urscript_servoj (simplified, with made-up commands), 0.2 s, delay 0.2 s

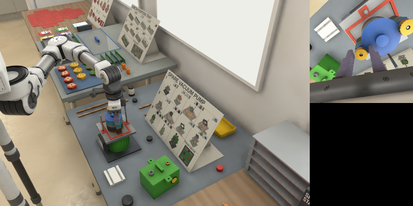R joints -57 95 86 135 83 89 -57, 575 -61 199, -1 0 -100, 36 93 0, 33. Torso joints 690. Base. Camera 312 -935 953, 36 71 -60, 88 -48 -3
servoj([-1.0005, 1.6597, 1.5054, 2.3488, 1.4567, 1.5555, -0.9868])
rq_move(180)
set_torso([0.690])
set_base([0.000, 0.000, 0.0000])

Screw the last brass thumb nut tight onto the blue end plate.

servoj([-1.0050, 1.7131, 1.5133, 2.3519, 1.4297, 1.5128, -1.8439])
set_torso([0.687])
